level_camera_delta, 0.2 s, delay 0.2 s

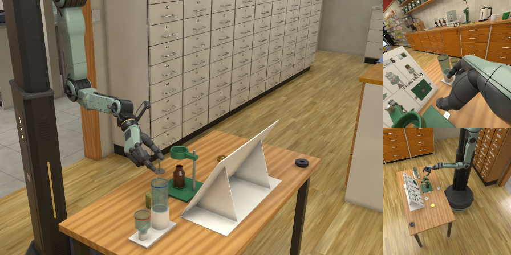R -118 717 1394, 70 69 -19, -27 0 -96, 47, tips 19 11 149, 20 102 150, 8 52 90, -13 49 80. Base. Camera 884, 1 38 92, 100 -2 0

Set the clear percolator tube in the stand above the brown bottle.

R496435422499517501501t500500500i500500500m500500499r500500500 B500500500
